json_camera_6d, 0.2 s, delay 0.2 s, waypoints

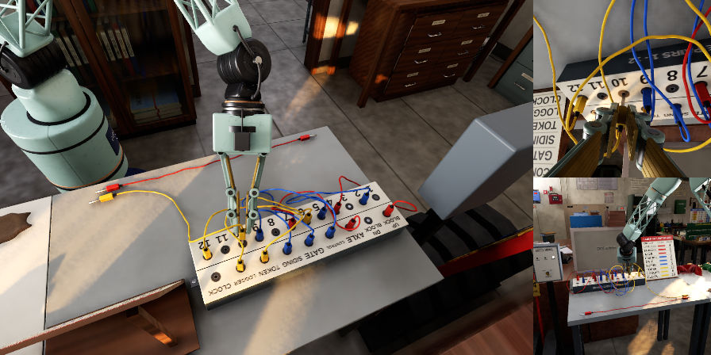R -54 101 648, -2 98 21, 100 1 4, 13. Base. Camera 700, 5 -62 -79
{"arm": {"position": [-0.054, 0.101, 0.648], "rotation": [-0.040, -0.206, 0.978, 0.999, 0.015, 0.044], "gripper": 0.013}, "base": [0.000, 0.000, 0.000]}

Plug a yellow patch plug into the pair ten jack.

{"arm": {"position": [-0.056, 0.123, 0.676], "rotation": [-0.041, -0.213, 0.976, 0.999, 0.013, 0.045], "gripper": 0.000}, "base": [0.000, 0.000, 0.000]}
